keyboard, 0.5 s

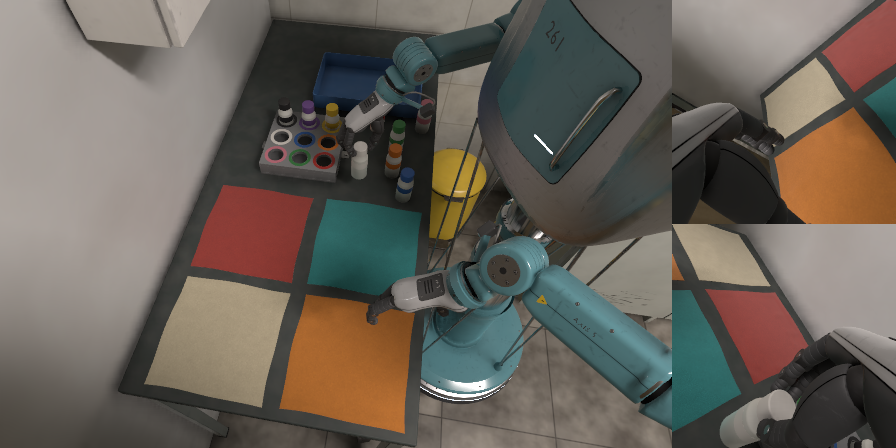R 55 723 665, 0 100 0, -96 0 -28, 25, tips 15 27 124, 21 67 125, 4 67 125. L 119 683 261, 0 100 0, 100 0 3, 96, tips 15 12 123, 21 -106 124, 4 -106 125. Base. Camera 885, 0 84 54, 100 0 0

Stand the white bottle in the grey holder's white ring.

R> a40 r52 w30 x15 thumb -1 1 0
